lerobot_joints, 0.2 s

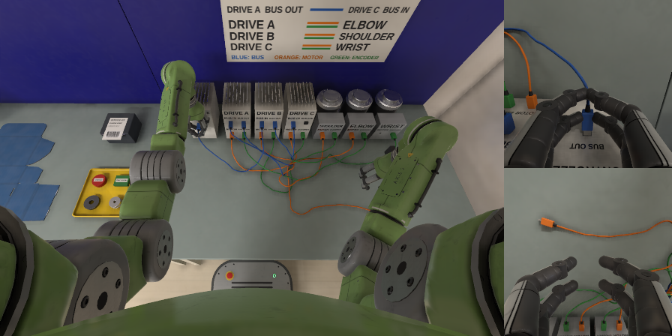R joints 33 -31 80 61 127 140 4, 394 -394 995, 2 0 -100, 1 100 0, 28, tips 18 -22 147, 18 22 147, -18 22 147, -18 -22 147. L joints 2 24 42 31 41 -119 -51, 626 211 963, 0 0 -100, 0 100 0, 0, tips 19 3 146, 18 -6 148, -18 -13 146, -18 13 146. Torso joints 819. Base. Head 0 62. Camera 98 0 1647, 47 0 -88, 0 -100 0
{"right_j1.pos": 32.6, "right_j2.pos": -30.9, "right_j3.pos": 80.0, "right_j4.pos": 60.7, "right_j5.pos": 126.9, "right_j6.pos": 139.8, "right_j7.pos": 4.1, "right_grip.pos": 23, "right_thumb_x.pos": 18.2, "right_thumb_y.pos": -22.0, "right_thumb_z.pos": 146.8, "right_index_x.pos": 18.4, "right_index_y.pos": 22.4, "right_index_z.pos": 146.7, "right_middle_x.pos": -18.4, "right_middle_y.pos": 22.3, "right_middle_z.pos": 146.6, "right_ring_x.pos": -18.4, "right_ring_y.pos": -22.3, "right_ring_z.pos": 146.5, "left_j1.pos": 1.5, "left_j2.pos": 23.7, "left_j3.pos": 41.8, "left_j4.pos": 31.4, "left_j5.pos": 40.6, "left_j6.pos": -119.2, "left_j7.pos": -51.2, "left_grip.pos": 0, "left_thumb_x.pos": 18.8, "left_thumb_y.pos": 2.7, "left_thumb_z.pos": 145.7, "left_index_x.pos": 18.4, "left_index_y.pos": -5.7, "left_index_z.pos": 148.0, "left_middle_x.pos": -18.4, "left_middle_y.pos": -13.1, "left_middle_z.pos": 146.1, "left_ring_x.pos": -18.4, "left_ring_y.pos": 12.9, "left_ring_z.pos": 145.9, "t1.pos": 818.9, "forward.pos": 0.0, "left.pos": 0.0, "turn_left.pos": 0.0, "pan.pos": 0.1, "tilt.pos": 61.9}

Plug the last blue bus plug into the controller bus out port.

{"right_j1.pos": 32.6, "right_j2.pos": -30.6, "right_j3.pos": 79.9, "right_j4.pos": 60.6, "right_j5.pos": 126.9, "right_j6.pos": 139.7, "right_j7.pos": 4.2, "right_grip.pos": 22, "right_thumb_x.pos": 18.2, "right_thumb_y.pos": -22.2, "right_thumb_z.pos": 146.7, "right_index_x.pos": 18.4, "right_index_y.pos": 22.5, "right_index_z.pos": 146.4, "right_middle_x.pos": -18.4, "right_middle_y.pos": 22.6, "right_middle_z.pos": 146.5, "right_ring_x.pos": -18.4, "right_ring_y.pos": -22.4, "right_ring_z.pos": 146.4, "left_j1.pos": 1.5, "left_j2.pos": 25.4, "left_j3.pos": 40.6, "left_j4.pos": 30.6, "left_j5.pos": 40.2, "left_j6.pos": -118.4, "left_j7.pos": -51.5, "left_grip.pos": 0, "left_thumb_x.pos": 18.6, "left_thumb_y.pos": -27.2, "left_thumb_z.pos": 124.7, "left_index_x.pos": 18.4, "left_index_y.pos": 40.7, "left_index_z.pos": 109.4, "left_middle_x.pos": -18.4, "left_middle_y.pos": 30.5, "left_middle_z.pos": 115.3, "left_ring_x.pos": -18.4, "left_ring_y.pos": -30.7, "left_ring_z.pos": 115.4, "t1.pos": 818.9, "forward.pos": -0.1, "left.pos": -0.1, "turn_left.pos": 0.0, "pan.pos": 0.1, "tilt.pos": 61.8}
